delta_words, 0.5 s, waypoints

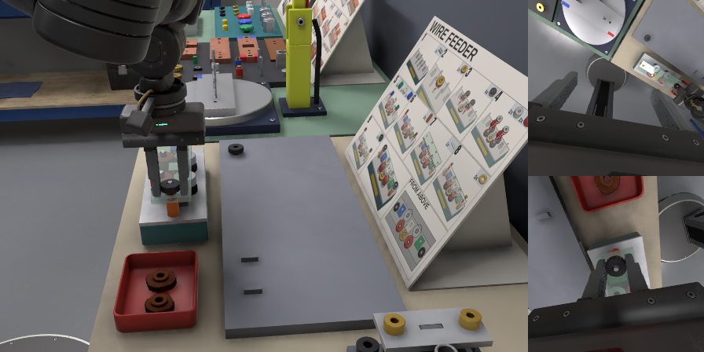R -143 410 747, 0 100 -1, -100 0 -6, 28. L -175 57 1118, 0 100 0, 38 0 -93, 110. Camera 504, -1 47 88, 100 2 0

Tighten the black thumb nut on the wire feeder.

R right 0 tipaway 0 open 16 L right 0
